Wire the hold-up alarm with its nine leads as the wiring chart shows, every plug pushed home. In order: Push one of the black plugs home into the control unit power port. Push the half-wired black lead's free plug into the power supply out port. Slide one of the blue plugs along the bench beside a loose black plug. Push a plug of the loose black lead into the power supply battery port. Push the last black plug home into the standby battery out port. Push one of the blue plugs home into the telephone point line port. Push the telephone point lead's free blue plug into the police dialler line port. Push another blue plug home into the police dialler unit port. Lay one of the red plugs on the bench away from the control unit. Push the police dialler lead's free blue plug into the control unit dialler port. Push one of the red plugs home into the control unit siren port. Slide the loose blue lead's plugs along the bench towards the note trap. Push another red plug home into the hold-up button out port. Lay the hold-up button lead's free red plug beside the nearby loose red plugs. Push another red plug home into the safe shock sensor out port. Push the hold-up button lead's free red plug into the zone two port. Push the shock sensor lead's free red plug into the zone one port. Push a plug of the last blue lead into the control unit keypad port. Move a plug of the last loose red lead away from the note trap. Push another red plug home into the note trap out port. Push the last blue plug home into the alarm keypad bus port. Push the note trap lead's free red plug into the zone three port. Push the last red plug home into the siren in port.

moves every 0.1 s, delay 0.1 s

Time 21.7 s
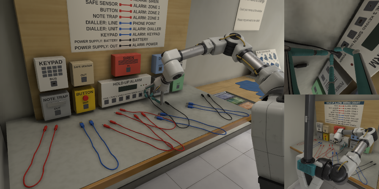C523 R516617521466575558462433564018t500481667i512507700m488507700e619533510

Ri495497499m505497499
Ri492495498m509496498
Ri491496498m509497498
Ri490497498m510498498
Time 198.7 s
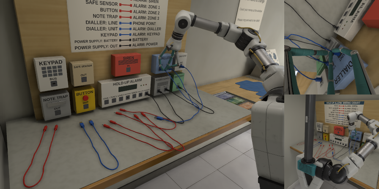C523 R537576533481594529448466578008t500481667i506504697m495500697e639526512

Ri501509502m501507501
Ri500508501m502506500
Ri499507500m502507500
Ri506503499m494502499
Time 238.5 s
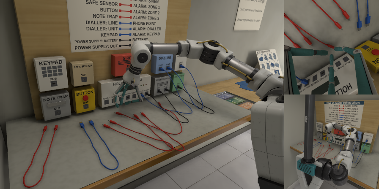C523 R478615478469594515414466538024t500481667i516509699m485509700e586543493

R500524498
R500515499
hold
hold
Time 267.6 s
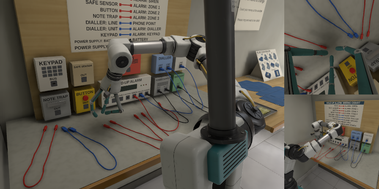C523 R463607445470594518420465548030t500481667i519512700m481511699e568535467

R517499506
R508498502
hold
hold
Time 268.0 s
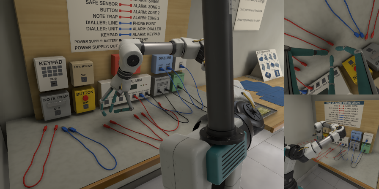C523 R469607447470594516417466544030t500481667i519512700m481511699e574536468

hold
R499502498
R498512495500502500500
R495525492500504500500
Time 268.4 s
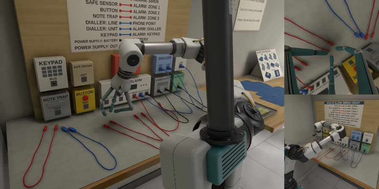C523 R469607447470594516417466544030t500481667i519512700m481511699e573536468

R494534491500506500500
R494537492501506500500
R497532495e489508502
R499523497e495507502
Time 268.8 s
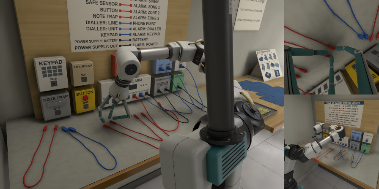C523 R467618446471594518420466549030t500481667i519512700m481511699e568539469

R500513498500501500500
hold
hold
hold
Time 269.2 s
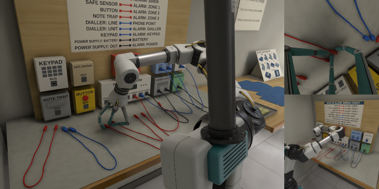C523 R467623445471594519420466550030t500481667i519512700m481511699e567540469

hold
Ri494496500m506497501
R500499499i494496501m505497501
Ri494496501m506497501
Ri493496499m507496499
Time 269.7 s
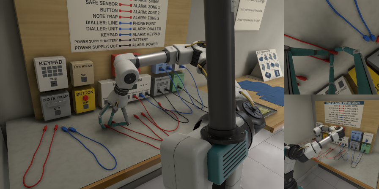C523 R467623445471594518420466550023t500481667i515509700m485509700e567540469

Ri492495499m507496499
Ri491495498
Ri491494498m507496499
Ri490494497m509495498
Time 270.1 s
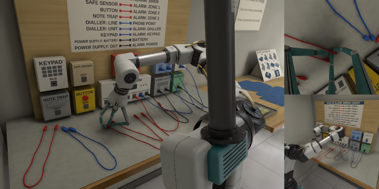C523 R467623445471594518420466550016t500481667i511506701m489506700e567540469

Ri489493496m510495497
Rm512495496
Ri488496496m513496496
Ri487497496m513498496
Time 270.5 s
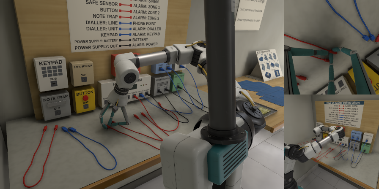C523 R467622446471594519420466550015t500481667i510504700m490504701e567540469

Ri487499496m514499496
Rm514500496
R501495498
R501485498
R501481497
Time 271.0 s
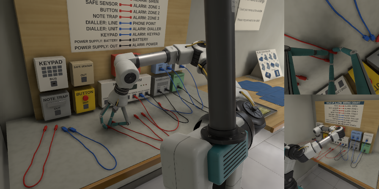C523 R467622445471594518420466550015t500481667i510505700m490505701e567539469

R500483497
hold
hold
hold
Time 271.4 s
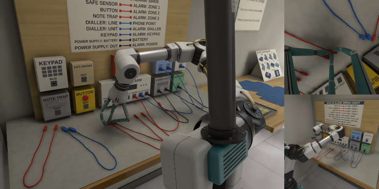C523 R467618445471594519420466550015t500481667i510505700m490505701e568538468

hold
R499484499500502500500
R496471501500504500500
R482464509500510500500
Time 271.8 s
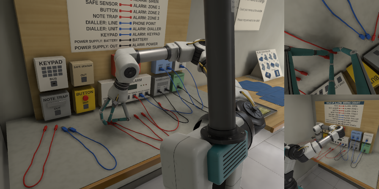C523 R467614445472594519421466551015t500481667i510505700m490505701e568537468

R467469518500515500500e472486489
R451480527500519500500e459489487
R445490532500521500500
R448499531501522500500
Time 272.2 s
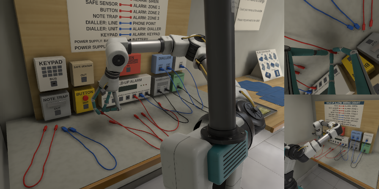C523 R455607453476594523431467565015t500481667i510505700m490506701e557532464

R455507529501521501500
R468514522501517501500
R479518517501511501500
R490513510501506501500
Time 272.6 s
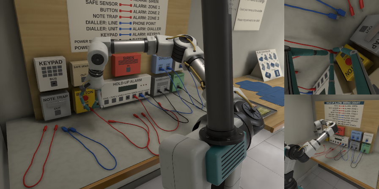C523 R443610463481594528446467577015t500481667i510505700m490506701e544534461

R496507504
hold
hold
R495500504500504500500
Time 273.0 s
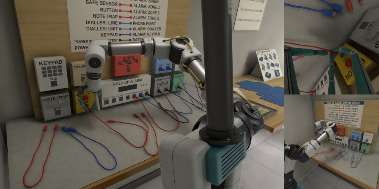C523 R442612464481594528448466578015t500481667i510505700m490506701e543535461

R491501510499508499500
R490501511
R492501508499505499500
R495499505
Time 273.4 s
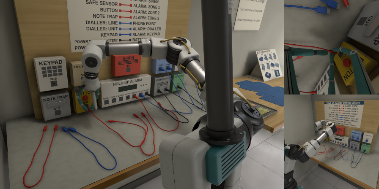C523 R439613467484595529453467582015t500481667i510505700m490506701e539537460

R497498504
R496498504
R496498505
R495498505
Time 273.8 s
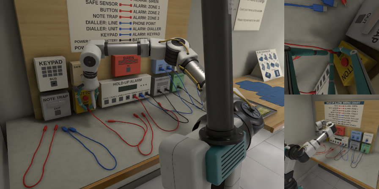C523 R438613469485595528454468583015t500481667i510504700m490505701e538537460

R495498505
R495498505
R496498505
hold
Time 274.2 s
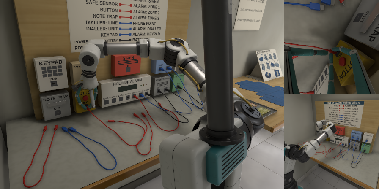C523 R437613471485595528454468583014t500481667i510502700m490503700e537538460

hold
hold
R501499498
R503499495
hold
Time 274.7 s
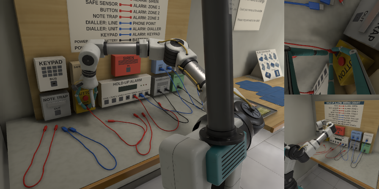C523 R437612471485595528454468583014t500481667i510502700m490504700e538538460

R502499496
hold
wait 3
Ri506504500m494504500
Ri506503499m494503499
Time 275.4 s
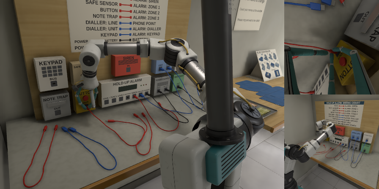C523 R438613470485595529454468583015t500481667i510504700m490506701e538537460

hold
Ri503502500m497501500
Ri500501500m499500500
Ri499501500
Ri499501500
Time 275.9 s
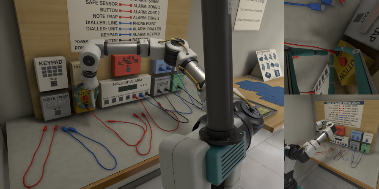C523 R438613470485595528454468583023t500481667i515509700m485509700e538537460

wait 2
R505501493501496501500e506500503
R509503488502492501500e513498505
R510503488502492501500
hold
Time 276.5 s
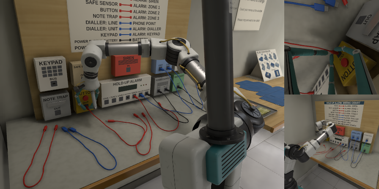C523 R440613468482594529449466579023t500481667i515509700m485509700e541536461

hold
hold
hold
Ri492495499m507496500
Ri490494497m511494497
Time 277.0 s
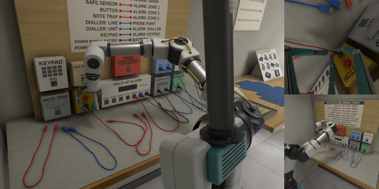C523 R440614467481594529448466578021t500481667i514508699m486508700e542536461

Ri490494497m511494497
R500499498i490495497m510494496
Ri489495497m512494495
Ri488496496m513494495
